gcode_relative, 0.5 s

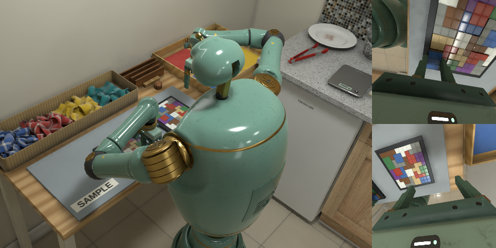R 451 -349 169, 0 0 -100, 0 -100 0, 101. L 378 3 45, -1 0 -100, 100 -1 -1, 31. Base. Camera -439 812 1215, 46 -59 -67, -73 -67 9

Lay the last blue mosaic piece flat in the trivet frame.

T2 G91 G1 X1.1 Y1.1 Z-2.3 A0.0 B0.0 C0.0 S28.0
